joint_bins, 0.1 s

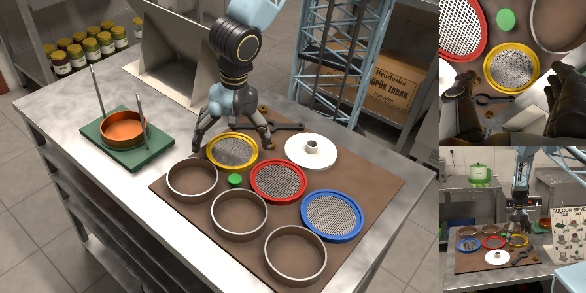R joints -18 60 -24 87 32 39 43, 806 29 60, 0 -1 -100, 45 -89 1, 152, tips 0 -89 176, 30 86 178, 0 86 178, -30 86 178. Torso joints 668. Base. Camera 1411 393 718, -60 -40 -69, -55 84 -1

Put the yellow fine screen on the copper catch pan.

128 129 128 127 128 128 128 254 128 128 128 128 128 128 128 128 128 128 128 128 128 128 128 128
